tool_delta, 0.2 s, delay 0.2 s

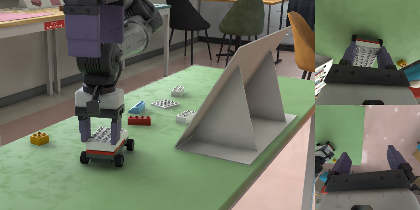R -75 106 632, 0 100 0, -20 0 -98, 94. L -118 379 1010, 1 100 0, -98 1 20, 57. Base. Camera 1151, 0 29 96, 100 -2 0

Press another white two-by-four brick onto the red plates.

R499500501500500500500 L499502516499500500490 B500500500
